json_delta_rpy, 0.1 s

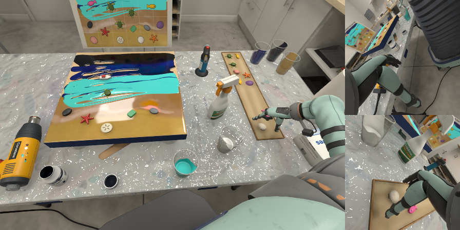R 270 -555 37, 0 0 -100, 87 50 0, 58, tips 13 -10 104, 13 85 105, 5 37 63. L 270 517 101, -7 -3 -100, -41 91 0, 81, tips 13 16 100, 18 -95 101, 3 -95 102. Base. Head -25 50. Camera 116 -32 611, 49 -27 -83, -42 -91 5

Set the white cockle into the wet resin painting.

{"right": {"position": {"x": 0.1, "y": -0.4, "z": -0.2}, "rotation": {"roll": 0.0, "pitch": 0.0, "yaw": -1.0}, "thumb": {"thumb_x": 0.0, "thumb_y": 1.3, "thumb_z": 0.1}, "index": {"index_x": 0.0, "index_y": -3.1, "index_z": 1.0}}}
